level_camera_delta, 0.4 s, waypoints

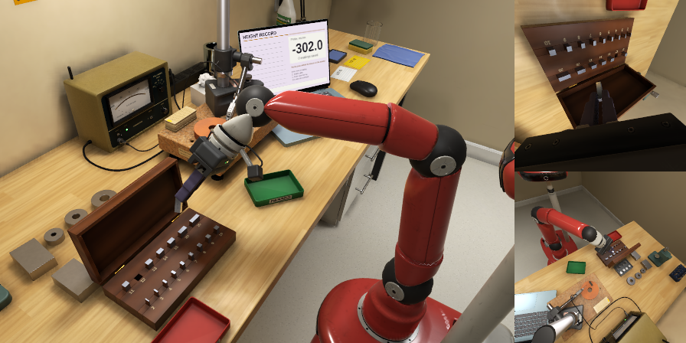R -115 518 546, -60 74 -30, -24 -53 -81, 8. Camera 1411, 4 64 77, 100 -6 0

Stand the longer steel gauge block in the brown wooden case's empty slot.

R479507438531424529492
